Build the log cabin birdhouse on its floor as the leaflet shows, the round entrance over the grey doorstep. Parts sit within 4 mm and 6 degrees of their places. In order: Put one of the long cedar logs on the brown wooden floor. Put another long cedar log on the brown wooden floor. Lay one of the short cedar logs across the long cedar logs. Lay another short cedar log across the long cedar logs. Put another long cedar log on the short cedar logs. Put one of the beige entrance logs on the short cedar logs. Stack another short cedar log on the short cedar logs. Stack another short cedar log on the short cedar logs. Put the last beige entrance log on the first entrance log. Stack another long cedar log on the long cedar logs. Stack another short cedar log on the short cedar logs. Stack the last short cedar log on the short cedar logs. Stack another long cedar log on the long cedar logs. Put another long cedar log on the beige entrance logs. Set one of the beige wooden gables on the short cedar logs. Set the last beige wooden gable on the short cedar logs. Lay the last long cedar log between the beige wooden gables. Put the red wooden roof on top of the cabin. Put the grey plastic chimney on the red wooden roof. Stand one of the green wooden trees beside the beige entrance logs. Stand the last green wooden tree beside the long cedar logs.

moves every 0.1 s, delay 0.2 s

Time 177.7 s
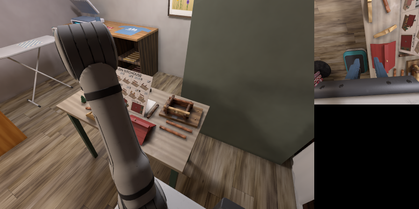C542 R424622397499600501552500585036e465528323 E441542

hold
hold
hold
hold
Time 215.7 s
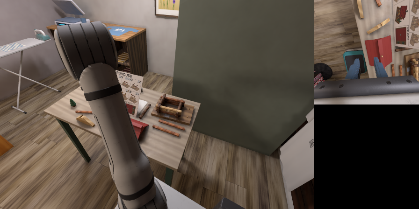C542 R424622397500600501552500585036e466528322 E441542

hold
B501500500
B506500504
B515500510
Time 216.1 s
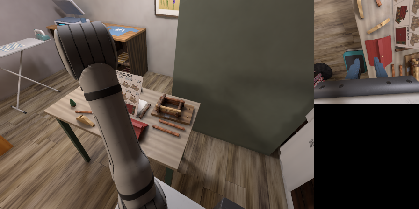C542 R424622397500600500552500585036e466528322 E441542

B522500516
B522501521
B514501522
hold
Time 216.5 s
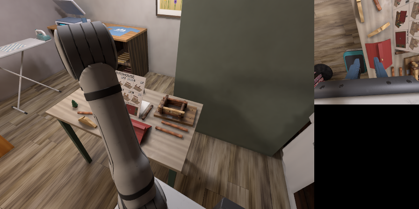C542 R424623397500600500552500585036e468528321 E441542

hold
hold
hold
hold
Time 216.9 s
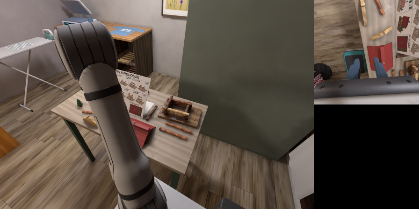C542 R424622397500600501552500585036e466528322 E441542

hold
B500500500
B496500504
B486500513
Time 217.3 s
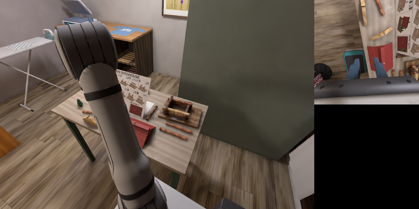C542 R424622397500600500552500585036e466528322 E441542

B477500523
R503498498 B476499530
B484500529
hold
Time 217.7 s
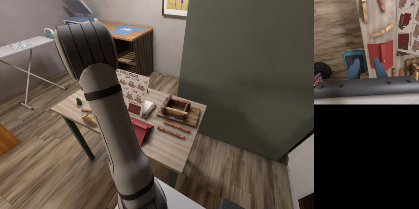C542 R424622397500600500552500585036e465529323 E441542

hold
hold
hold
hold
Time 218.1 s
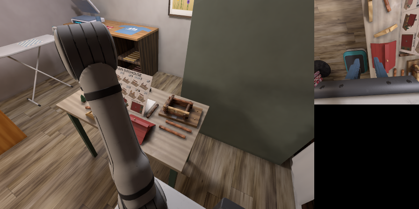C542 R424623397500600500552500585036e466529321 E441542

R500500500
hold
hold
B500500500
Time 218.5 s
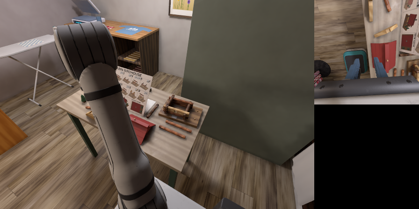C542 R424623397500600500552500585036e466528321 E441542

B504500499
B512500498
B520500496
B522500494
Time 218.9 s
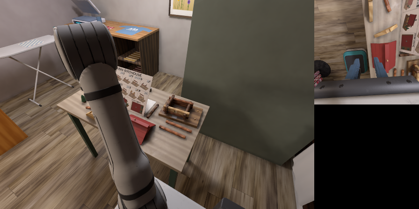C542 R424622397499600501552500585036e466528321 E441542

B517500493
hold
hold
hold
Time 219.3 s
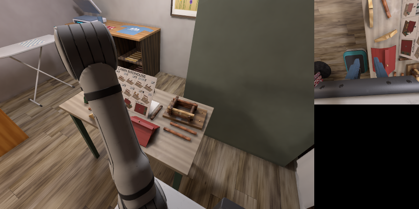C542 R424623397500600500552500585036e467529321 E441542

hold
hold
hold
hold
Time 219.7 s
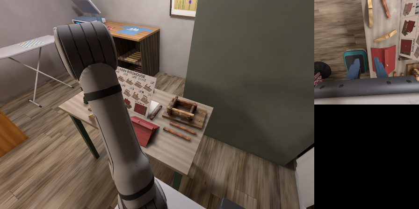C542 R424622397500600500552500585036e466528321 E441542

hold
hold
B498500500
B490500502
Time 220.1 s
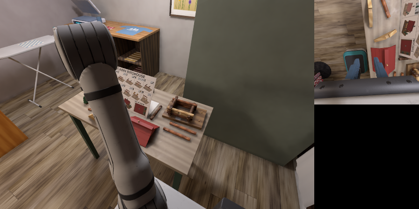C542 R424622397500600500552500585036e466528321 E441542

B480500504
B476500506
B481500507
hold
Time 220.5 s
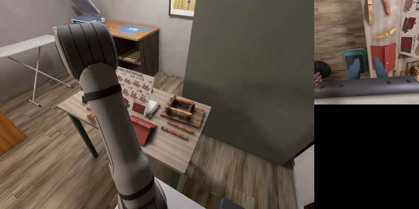C542 R424622397500600500552500585036e465528322 E441542

hold
hold
hold
hold
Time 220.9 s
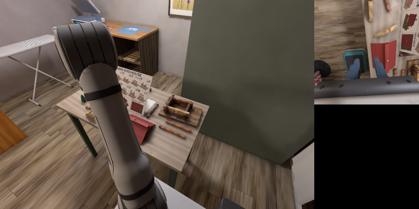C542 R424623397500600500552500585036e467528321 E441542

hold
hold
hold
hold
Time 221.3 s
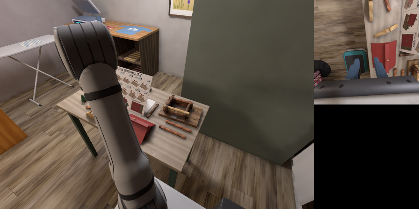C542 R424622397500600500552500585036e466528321 E441542

B502500500
B509500498
B518500496
B523500495
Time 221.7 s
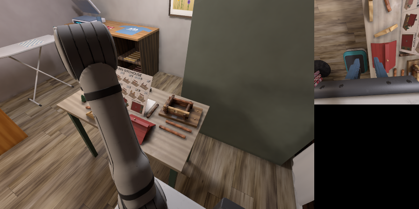C542 R424622397500600501552500585036e466528322 E441542

B520500493
hold
hold
hold
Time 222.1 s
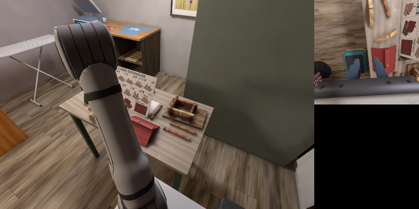C542 R424623397500600500552500585036e467528321 E441542

hold
hold
hold
hold
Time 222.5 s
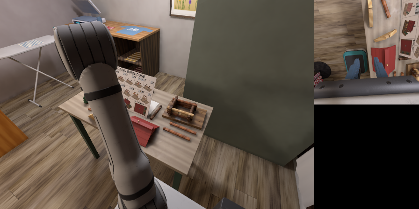C542 R424623397500600500552500585036e466528321 E441542

hold
hold
B501500500
B507500499
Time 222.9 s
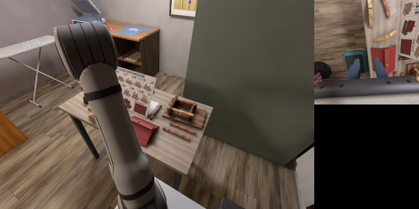C542 R424622397500600500552500585036e466528321 E441542

B516500497
B522500495
B521500494
B513500495
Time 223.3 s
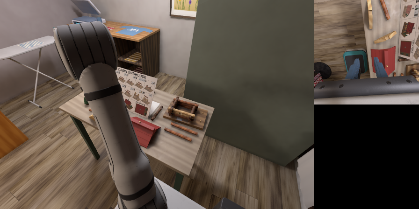C542 R424622397499600501552500585036e467528321 E441542

hold
hold
hold
hold
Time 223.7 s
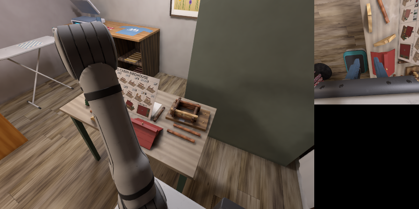C542 R424622397500600500552500585036e466528322 E441542

hold
hold
hold
hold
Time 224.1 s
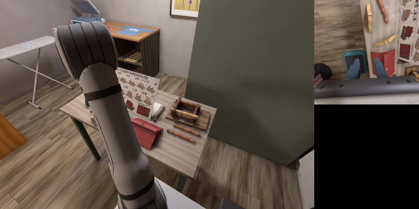C542 R424622397500600500552500585036e466528322 E441542

B498500500
B491500499
B481500498
B476500496
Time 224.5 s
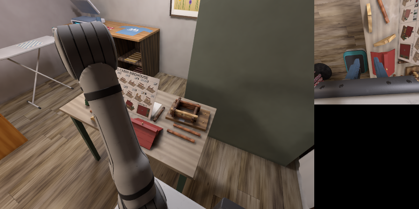C542 R424623397500600500552500585036e466528322 E441542

B480500496
hold
hold
hold
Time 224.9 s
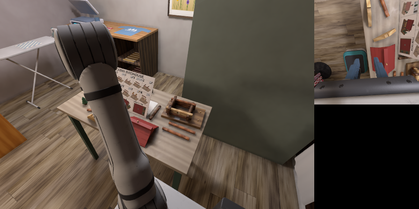C542 R424622397499600501552500585036e465528322 E441542

hold
hold
hold
hold
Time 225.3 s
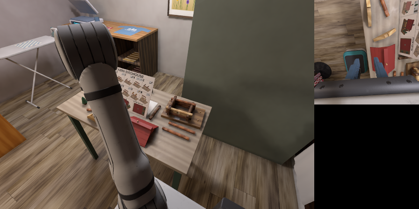C542 R424622397500600501552500585036e466528322 E441542

hold
B500500500
B495500502
B485500506
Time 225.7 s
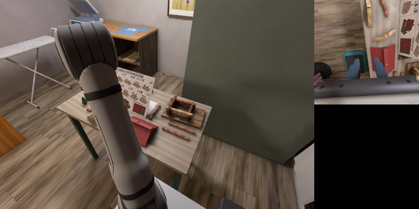C542 R424622397500600500552500585036e466528322 E441542

B478500510
B478500513
B485500512
hold
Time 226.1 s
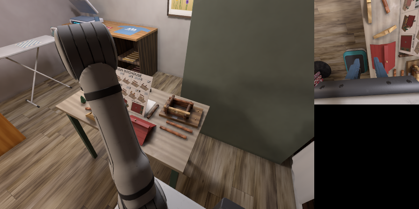C542 R424622397500600500552500585036e465529322 E441542

hold
hold
hold
hold
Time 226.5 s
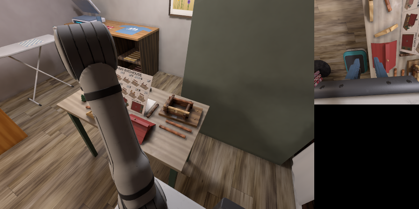C542 R424623397500600500552500585036e467528321 E441542

hold
hold
hold
B500500500
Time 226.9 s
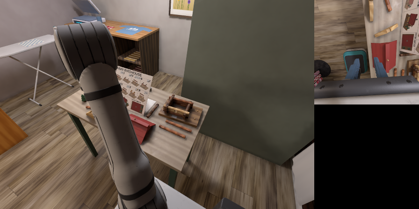C542 R424622397500600500552500585036e466528321 E441542

B504500499
B513500497
B521500495
B522500494
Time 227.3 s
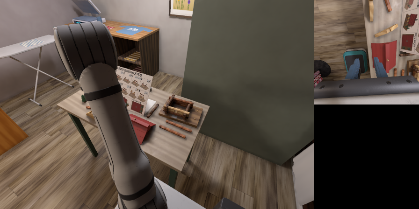C542 R424622397499600501552500585036e466528322 E441542

B516500493
hold
hold
hold
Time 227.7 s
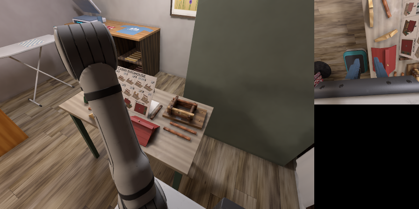C542 R424623397500600500552500585036e467529321 E441542

hold
hold
hold
hold
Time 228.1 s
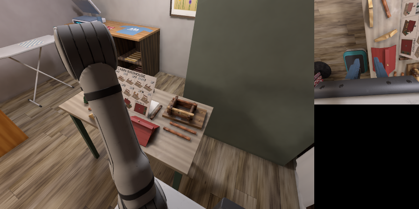C542 R424623397500600500552500585036e466528321 E441542

hold
hold
hold
B501500500
